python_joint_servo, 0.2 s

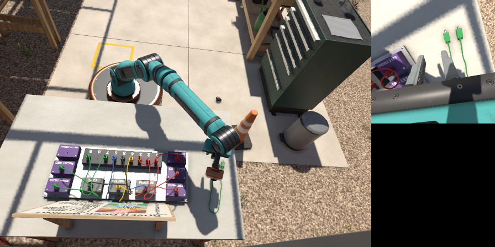R joints -43 38 43 8 105 50, 707 648 979, -19 2 -98, 9 100 0, 32. Camera 1151 457 1889, -53 4 -85, -15 98 14
arm.servo_j([-0.752, 0.666, 0.756, 0.147, 1.839, 0.877])
arm.gripper.move(0.032)

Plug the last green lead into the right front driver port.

arm.servo_j([-0.746, 0.763, 0.712, 0.300, 1.887, 0.945])
